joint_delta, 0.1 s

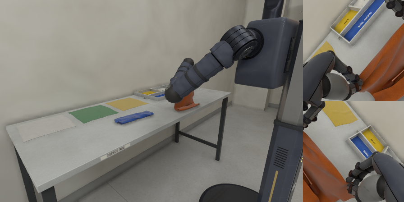R joints 102 40 -120 109 57 -41 60, 551 -114 960, 0 0 -100, 89 46 0, 0, tips 15 42 123, 23 54 125, 5 53 124, -10 42 56, -22 42 51. L joints 41 24 -51 112 21 -92 48, 525 63 938, 0 0 -100, -99 15 0, 0, tips 15 -40 125, 24 -45 124, 8 -50 126, -10 -42 56, -22 -41 51. Torso joints 736. Base. Camera -277 908 1211, 76 -58 -29, -61 -80 0

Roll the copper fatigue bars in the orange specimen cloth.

R487533502565441474546500t502511495i499494498m500495497r500500500l500500500 L486510480539487485528500t501480492i497506497m497510495r500500500l501500500
